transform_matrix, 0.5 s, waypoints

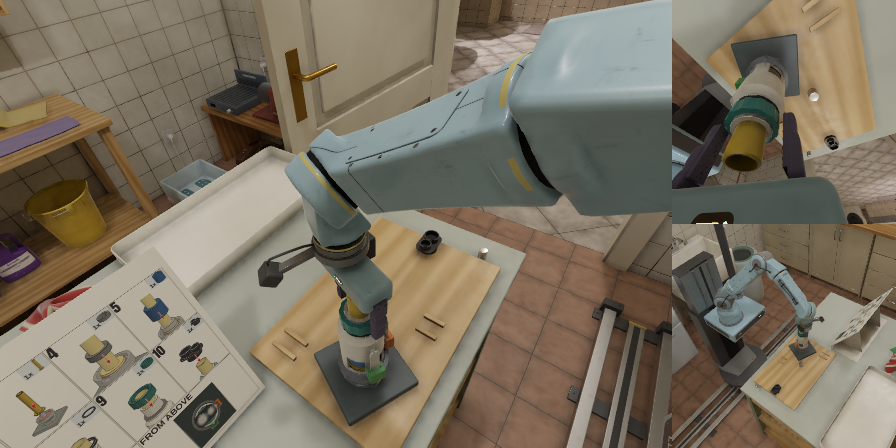R 610 86 199, 0 1 -100, 94 -33 0, 67. Camera 411 306 603, 50 -54 -68, -79 -61 -9
matrix: 0.333 0.943 0.000 0.610 0.943 -0.333 0.007 0.086 0.007 -0.002 -1.000 0.199; gripper: 0.067

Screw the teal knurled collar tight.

matrix: -0.205 0.979 0.001 0.612 0.979 0.205 0.008 0.104 0.007 0.003 -1.000 0.202
